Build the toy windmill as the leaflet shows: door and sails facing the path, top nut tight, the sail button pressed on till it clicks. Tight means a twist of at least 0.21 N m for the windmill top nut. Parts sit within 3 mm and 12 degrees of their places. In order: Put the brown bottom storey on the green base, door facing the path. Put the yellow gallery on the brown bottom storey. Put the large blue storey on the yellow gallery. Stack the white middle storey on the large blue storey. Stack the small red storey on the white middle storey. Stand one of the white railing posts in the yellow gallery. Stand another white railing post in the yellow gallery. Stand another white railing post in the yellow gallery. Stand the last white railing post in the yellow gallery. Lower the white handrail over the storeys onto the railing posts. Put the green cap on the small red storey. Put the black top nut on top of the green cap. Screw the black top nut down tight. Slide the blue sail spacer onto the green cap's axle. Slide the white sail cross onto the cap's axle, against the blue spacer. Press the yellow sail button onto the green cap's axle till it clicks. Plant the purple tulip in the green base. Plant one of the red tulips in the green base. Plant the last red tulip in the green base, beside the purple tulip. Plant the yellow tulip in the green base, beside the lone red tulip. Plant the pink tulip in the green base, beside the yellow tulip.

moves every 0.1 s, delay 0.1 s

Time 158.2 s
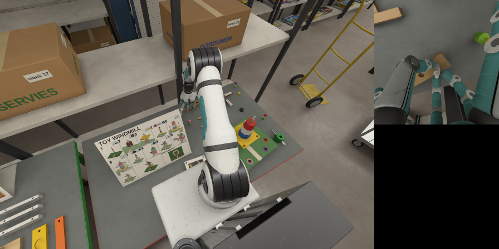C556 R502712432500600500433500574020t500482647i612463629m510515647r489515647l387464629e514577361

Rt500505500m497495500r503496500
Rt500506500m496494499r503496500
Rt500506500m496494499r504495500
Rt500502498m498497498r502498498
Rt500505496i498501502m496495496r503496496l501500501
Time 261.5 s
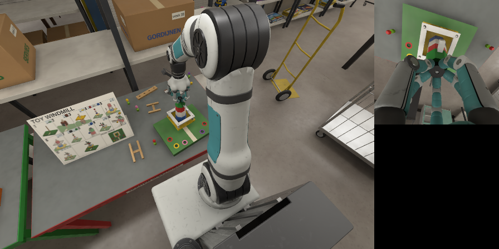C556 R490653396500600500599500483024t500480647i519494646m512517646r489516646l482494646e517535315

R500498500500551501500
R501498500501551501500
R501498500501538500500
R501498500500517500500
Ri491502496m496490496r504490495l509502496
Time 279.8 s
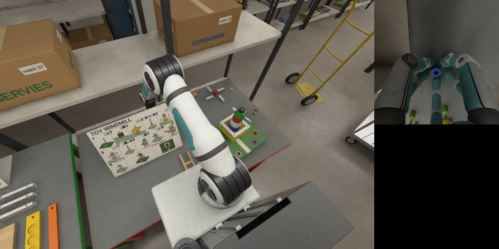C556 R446718403500600500534500594030t500478647i522493647m514519647r486519647l479493647e483577348

Rt500505500i495502500m497496500r503496500l505502500
Rt500505500i495502500m497496500r504495500l506502500
R501499500t500505500i495502500m497496500r504495500l506502500
Rt500502500i495502500m500499500
Rt500502499i498501499m498498499r502497498l504501498
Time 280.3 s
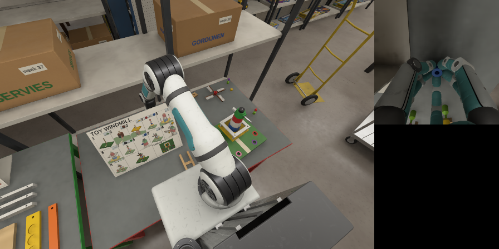C556 R446718403500600500534500594017t500485647i516495647m510514647r490513648l485495648e483577348

Rt500506497i493502496m495493496r505493495l508503495
Rt500509495i489503493m492490493r507489492l512504492
Rt500510495i487504492m491488492r508488492l513505492
hold
R501495500t500509495m492489493
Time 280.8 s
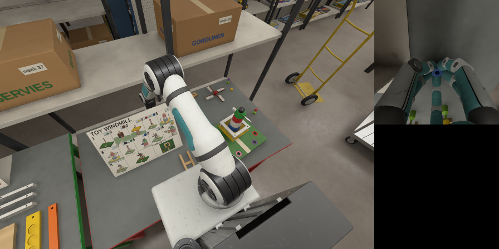C556 R446718403500600500534500594015t500486647i515496647m510513647r491512647l487495647e483577348

R501490500t500506496i491502495m494492495r506492495l509505495
R502481500500500501500
R502472499500501502500
R506466504501503506500
R513465511502507513500
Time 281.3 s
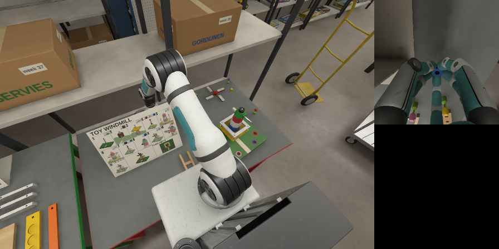C556 R446708403497600501535500594015t500485646i515495647m510513647r491512647l487495647e486571346

R519468518503511518500
R522473521504514518500
R523477522504515516500
R522479521503516515500
R522480520502517514500
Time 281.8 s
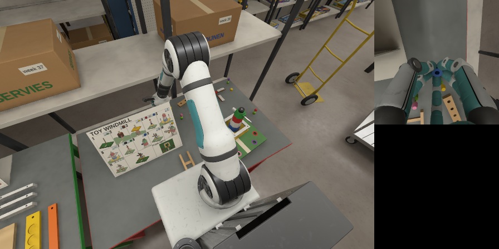C556 R456693414469594512555508583015t500485646i515495647m510513647r491512647l487495647e500559344

R523480520502516513500
R523480519502516513500
R522481518502516514500
R521482517502516514500
R521482518502515514500
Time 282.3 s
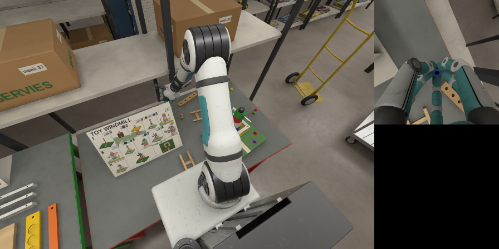C556 R467683425452583527574522564015t500485646i515495647m510513647r491512647l487495647e512554343

R521482517503514515500
R521481517504514516500
R520483516505513515500
R519486514506511513500
R515489511505508510500t500507497i489503494m493491494r505491495l510505494
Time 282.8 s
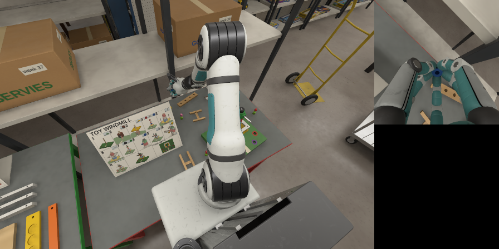C556 R477673435441566546579539546015t500485646i515495647m510513647r492513647l487495647e520552343

R510492507504505507500t500508496i488503493m492490493r506490493l511506493
R506495503503503505500t500506497i490502495m494492495r504492495l509505495
hold
hold
R500499499
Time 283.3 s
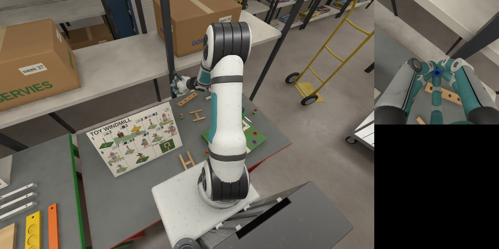C556 R481670438438557554579545543015t500485647i515495647m510513647r491512647l486495647e524552344

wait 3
B496499500
B489498500
B480497500
R502497498 B472495500
B465494500
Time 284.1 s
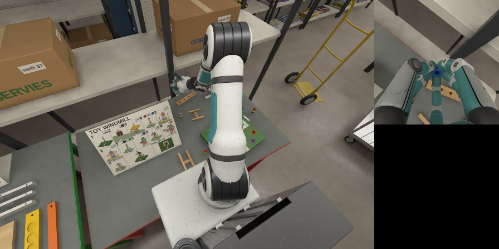C556 R482670437438558553579545543015t500485647i515495647m510513647r491512647l486495647e524552342

B458493500
B452492500
B447491500
B442490500
B437490500
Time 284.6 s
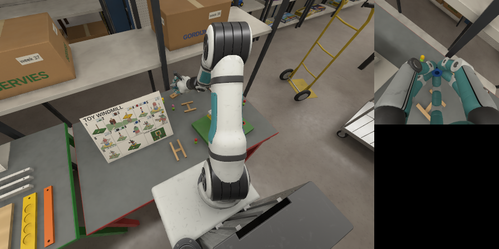C556 R481670438438558554579545543015t500485647i515495647m510513647r491512647l486495647e524552343

B434489500
B432488500
B431488500
B430489500
B431489500
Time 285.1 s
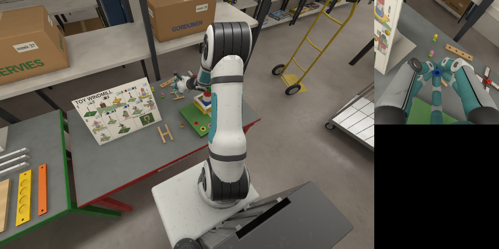C556 R481670438438557554579545543015t500485647i515495647m510513647r491512647l486495647e524552343

B433489500
B435489500
B438489500
B443490500
B448491500
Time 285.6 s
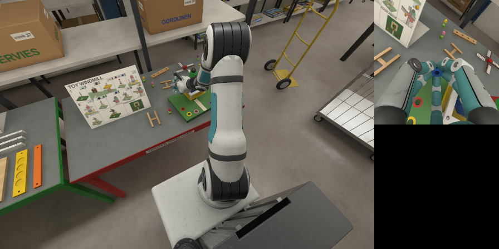C556 R481670438438557553579545543015t500485647i515495647m510513647r491512647l486495647e524552344

B454492500
B461493500
B468495500
B475496500
B483497500
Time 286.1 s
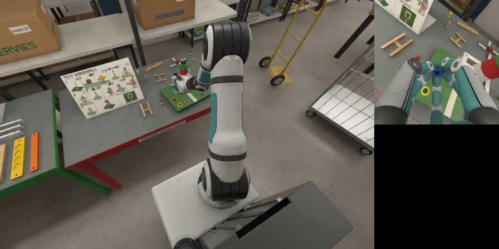C556 R481670438438557554578545543015t500485647i515495647m510513647r491512647l486495647e523552344

B491499500
hold
hold
hold
Rt501506497r504492496
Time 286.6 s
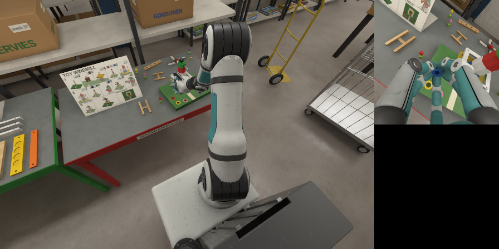C556 R481670438438558554579545543015t500485647i515495647m510513647r491512647l486495647e524552344

hold
hold
hold
R511496505504502503500
R522494513508503507500
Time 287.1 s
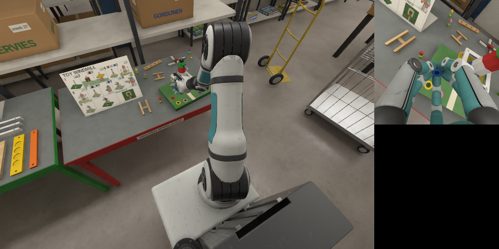C556 R481670438438557554579545543015t500485647i515495647m510513647r491512647l486495647e524552344

R536491522515505511500
R545489528522506513500
R547488527526507511500t501507497i489503494m494490494r505491495l511506493
R543490522527508508500t501508496i488503493m493489493r506490494l512506492
R535493511525508506500t501509495i486503492l513507491
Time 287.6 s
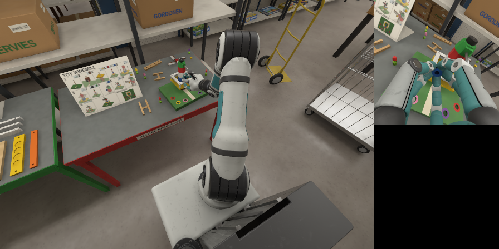C556 R500665450436526572575544550015t500485647i515495647m510513647r491512647l486495647e534561351

R525496503520507505500t501509495r506489494l513507492
R509497505512505503500m492489492
R496498509t501508496
R494499507t501507497i488503494m493490494r505491495l511506494
Rt501506497i490502495m494492495r504492496l509505495
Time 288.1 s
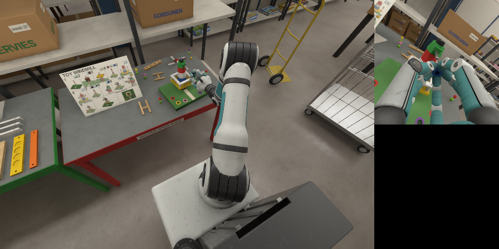C556 R510662456443500582577534554015t500486647i514495646m510513646r491512647l487496647e538572358

R500499499t501506497
Rt501506497
Rt501506497l510505494
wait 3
R499499498
hold
R500498499
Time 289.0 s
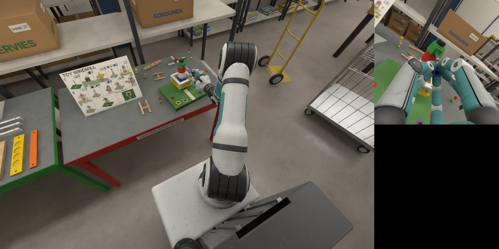C556 R509662457443500582577534554015t500486647i514495647m510513647r491513647l486496647e538572358

hold
R499499502
R495499507
R492499510500499499500
R493498509
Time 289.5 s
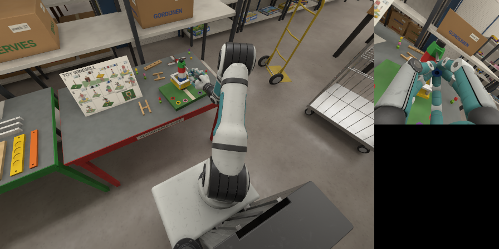C556 R508662459443500582577534554015t500486647i514495647m510513647r491513647l486496647e537572359

R494498507
R495499506
R496499504
hold
hold
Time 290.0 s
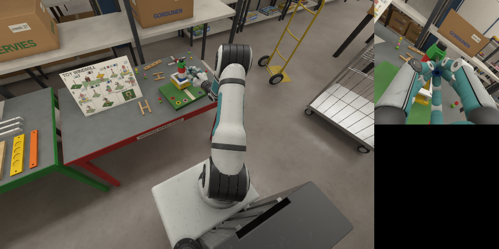C556 R505662463442500582577534554015t500486647i514495647m510513647r491513647l486496647e536574360

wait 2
R500499500500501500500
R499499501499501500500
R499499501
R499498501
R499499501
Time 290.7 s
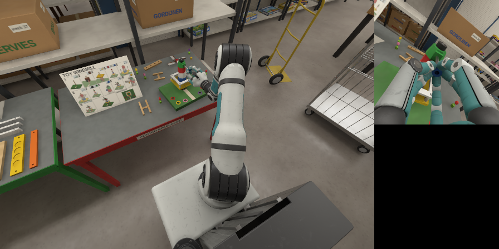C556 R505662464443501582577534553015t500486647i514495647m510513647r491513647l486496647e535574360

R498499501
R497499502
R497499503
R497499503
R496499504
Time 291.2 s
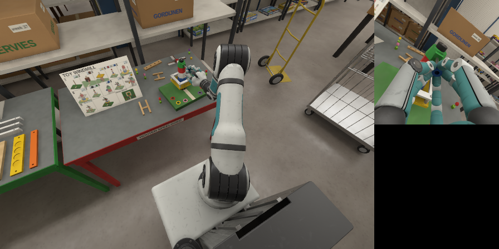C556 R503662465443501582577534553015t500486647i514495647m510513647r491512647l486496647e534574360

R496499504
R497499504
R497499503
R497499503
R497498503
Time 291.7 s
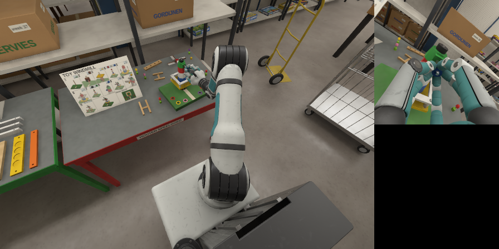C556 R501662468443501582577534553015t500486647i515495647m510513647r491512647l486496647e533576361

R497498503m495492496r505492495
R497499503
R498499503
R498498504
R497498504
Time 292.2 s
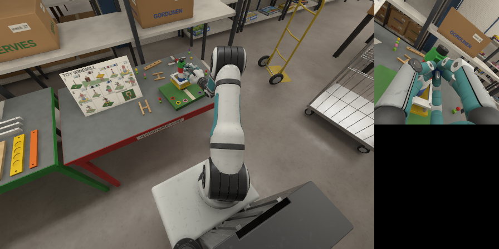C556 R500662470443501582577534553015t500486647i515495647m510513647r491513647l486496647e532576361

R497499503
R497499503
R497498504
hold
hold
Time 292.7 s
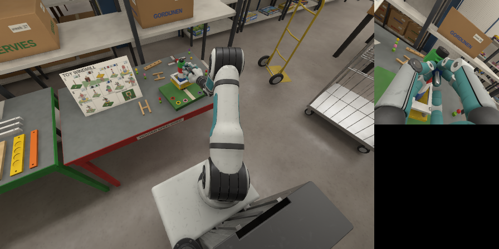C556 R498662473443501582577534553015t500486647i515495647m510513647r491513647l486496647e531578362

hold
hold
Rt501505497i493501496m496494496r503494496l507503496
Rt500502499i497500499m498498499r501498499l502501499
Rt500499500i501500500m500501500r500501500l499500500
R500499499
